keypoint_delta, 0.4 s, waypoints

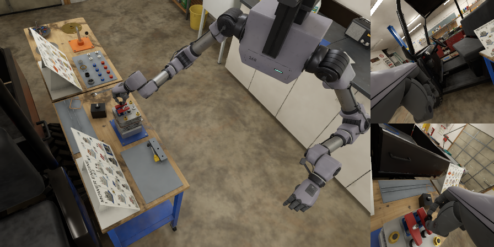R -255 1035 939, 0 100 1, -90 0 43, 3, tips 15 34 124, 21 58 126, 5 45 63, -12 43 56, -28 40 52. L 502 977 381, -30 94 -18, 62 34 71, 0, tips 21 -44 80, 20 -47 125, 5 -44 74, -11 -40 66, -27 -37 60. Base. Camera 1256, 7 78 62, 100 -9 0

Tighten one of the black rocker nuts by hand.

R500501500505500498497500502t499497500i500503500m500500500r500500500l500501500 L500500500t500499500i500500500m500500500r500500500l500500500 B500500500
